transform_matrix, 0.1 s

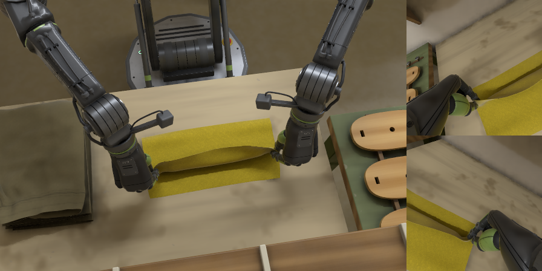R 645 -139 47, -26 20 -94, 96 1 -26, 0, tips 10 46 123, 22 46 124, 7 45 63, -10 43 56, -22 41 51. L 637 145 50, -25 -21 -95, -97 -1 26, 0, tips 9 -43 124, 20 -49 125, 6 -45 63, -10 -43 56, -22 -42 51. Base. Camera 923 -66 931, -37 6 -93, 14 99 0
right matrix: 0.048 0.965 -0.259 0.645 0.980 0.005 0.201 -0.139 0.195 -0.263 -0.945 0.047; gripper: 0.000; thumb: 0.010 0.046 0.123; index: 0.022 0.046 0.124; middle: 0.007 0.045 0.063; ring: -0.010 0.043 0.056; little: -0.022 0.041 0.051
left matrix: 0.061 -0.966 -0.251 0.637 -0.978 -0.008 -0.207 0.145 0.198 0.258 -0.946 0.050; gripper: 0.000; thumb: 0.009 -0.043 0.124; index: 0.020 -0.049 0.125; middle: 0.006 -0.045 0.063; ring: -0.010 -0.043 0.056; little: -0.022 -0.042 0.051
base: 0.000 0.000 0.000

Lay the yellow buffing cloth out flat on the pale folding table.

right matrix: 0.048 0.965 -0.259 0.645 0.980 0.005 0.201 -0.140 0.195 -0.263 -0.945 0.047; thumb: 0.017 0.056 0.120; index: 0.020 0.037 0.120; ring: -0.011 0.043 0.056; little: -0.021 0.041 0.052
left matrix: 0.062 -0.964 -0.260 0.638 -0.978 -0.007 -0.209 0.146 0.200 0.267 -0.943 0.049; thumb: 0.016 -0.056 0.119; index: 0.019 -0.037 0.120; middle: 0.007 -0.044 0.063; little: -0.021 -0.042 0.051
